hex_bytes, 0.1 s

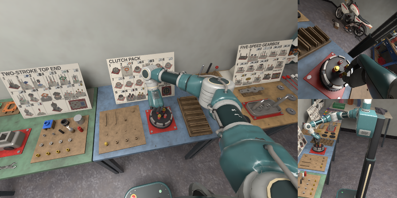R 52 624 394, 1 100 0, 29 0 -96, 1, tips 16 35 124, 16 58 125, 7 45 63, -10 43 56, -22 42 51. Base. Head -11 53. Camera 1527, 0 80 60, 100 0 0

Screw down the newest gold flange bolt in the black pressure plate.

800800800810810AA5FA37FC7F0800800800800800800800800800800800800800800800800800800
